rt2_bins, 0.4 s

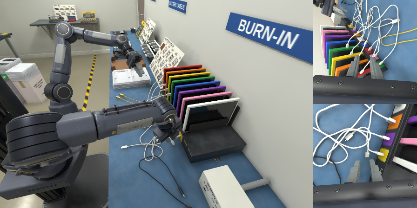R 594 -216 82, 24 19 -95, 88 37 30, 22. L 538 188 199, 36 -70 -61, -28 55 -79, 24. Base. Camera 432 -585 607, 20 74 -64, 97 -24 1

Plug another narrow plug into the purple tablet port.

0 137 131 111 136 128 99 204 128 128 128 128 128 128 200 128 128 128
